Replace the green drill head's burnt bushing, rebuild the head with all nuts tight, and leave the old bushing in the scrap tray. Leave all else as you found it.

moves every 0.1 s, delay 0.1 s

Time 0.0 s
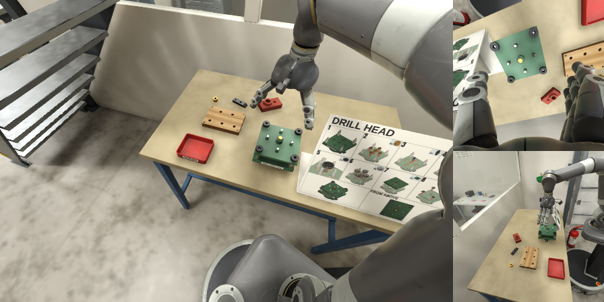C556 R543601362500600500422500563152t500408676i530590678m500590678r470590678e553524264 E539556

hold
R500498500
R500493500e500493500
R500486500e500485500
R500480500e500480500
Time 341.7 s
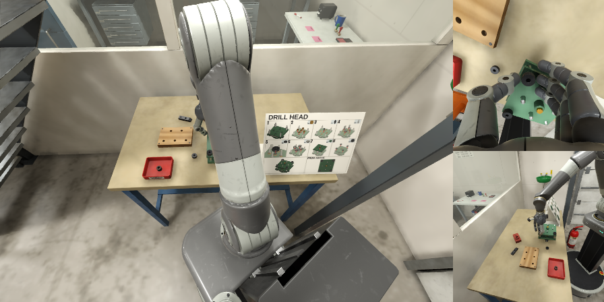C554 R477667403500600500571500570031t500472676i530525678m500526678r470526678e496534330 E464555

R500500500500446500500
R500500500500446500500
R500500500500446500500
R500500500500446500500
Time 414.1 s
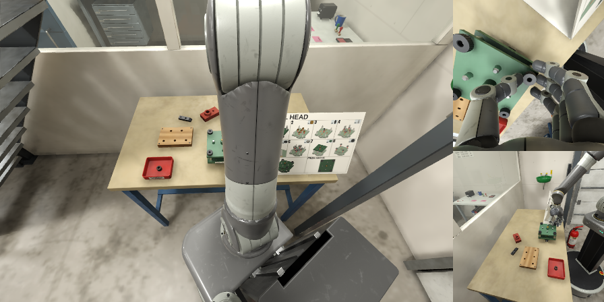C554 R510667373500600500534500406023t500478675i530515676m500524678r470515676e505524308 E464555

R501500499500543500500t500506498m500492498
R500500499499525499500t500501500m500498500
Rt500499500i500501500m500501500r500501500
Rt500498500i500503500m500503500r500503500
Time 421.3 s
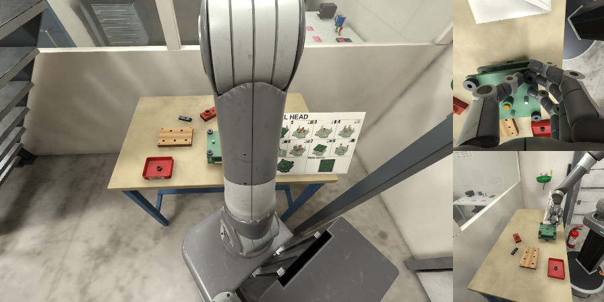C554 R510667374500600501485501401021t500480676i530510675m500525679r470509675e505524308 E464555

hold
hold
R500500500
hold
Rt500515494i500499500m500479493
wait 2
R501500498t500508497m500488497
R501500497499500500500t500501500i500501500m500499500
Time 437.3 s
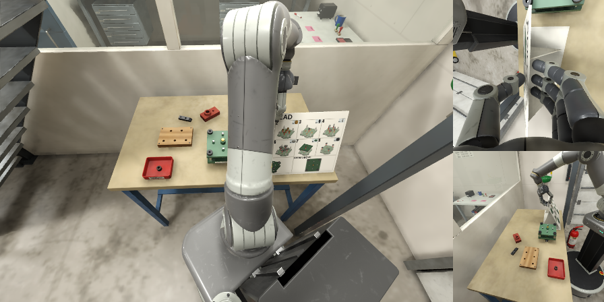C554 R550633394501590457498543590020t500477676i530520678m500520678r470520678e510538339 E464555

hold
R500497502t500493500i500507500m500506500r500507500
R500491505t500485500i500514500m500514500r500515500
R500484509t500480500i500519500m500519500r500520500
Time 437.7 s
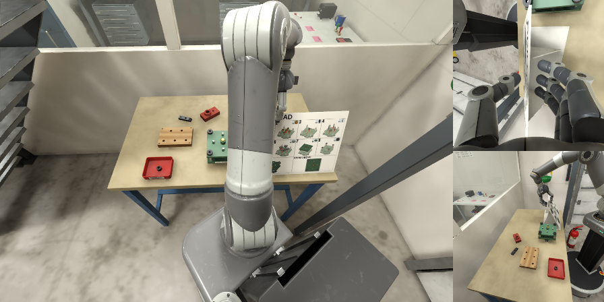C554 R550631395501590457498543590038t500468676i530530678m500530678r470530678e510538339 E464555

R499478512
R499473516i500509500
R500469518
R500469518
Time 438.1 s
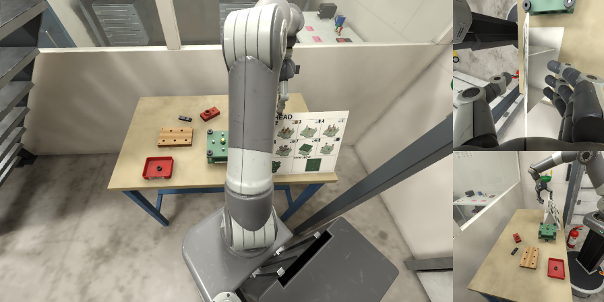C554 R549622401501591458498542591067t500454676i530544678m500544678r470545678e511540342 E464555

R500473515m500501500
R499482510
R500493504
hold
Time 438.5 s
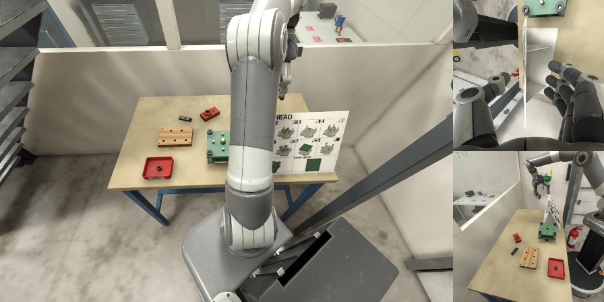C554 R549612407501591458498542591069t500453676i530545678m500545678r470546678e512542344 E464555

R500500500
hold
hold
hold
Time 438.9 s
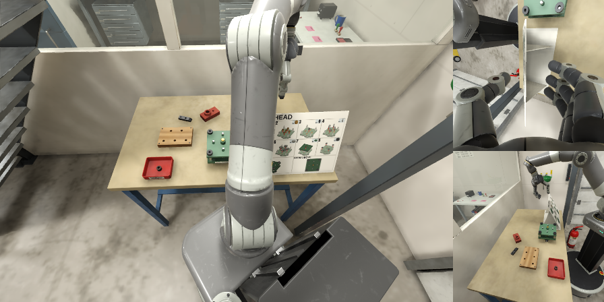C554 R549612407501590457498543590069t500453676i530545678m500545678r470546678e512542345 E464555

hold
hold
hold
hold
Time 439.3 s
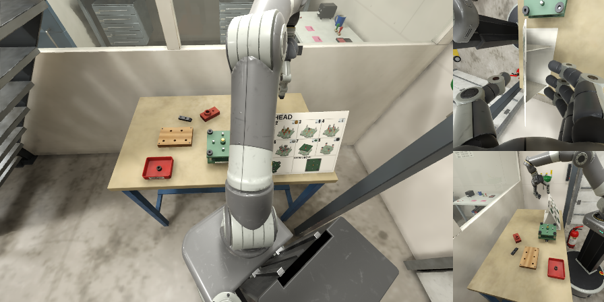C554 R549612407501590457498543590069t500453676i530545678m500545678r470546678e512542345 E464555

hold
hold
hold
hold
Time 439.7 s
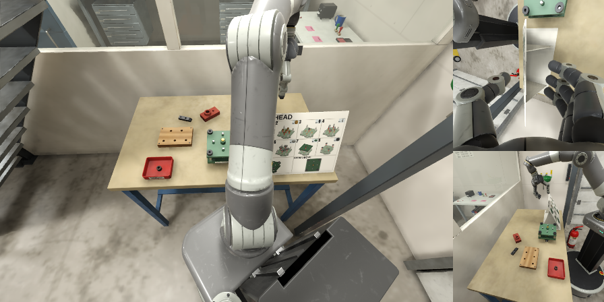C554 R549612407501590457498543590069t500453676i530545678m500545678r470546678e512542345 E464555

done
